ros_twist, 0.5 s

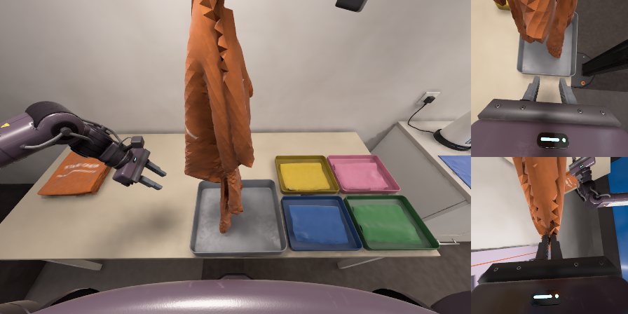R 448 10 822, 50 71 -50, -82 57 0, 5. L 425 239 375, 0 -50 -86, -100 0 0, 40. Base. Head 0 50. Camera 131 -12 843, 64 1 -77, 0 -100 -1

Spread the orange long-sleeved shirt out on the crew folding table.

right_twist: {linear: {x: 0.002, y: -0.016, z: 0.031}, angular: {x: 0.04, y: -0.04, z: 0.01}}
right_gripper: {position: 0.004}
left_twist: {linear: {x: -0.005, y: 0.006, z: 0.015}, angular: {x: -0.31, y: -0.03, z: 0.05}}
left_gripper: {position: 0.040}
cmd_vel: {linear: {x: 0.000, y: 0.000}, angular: {z: 0.000}}
head: {pan: 0.00, tilt: 0.00}
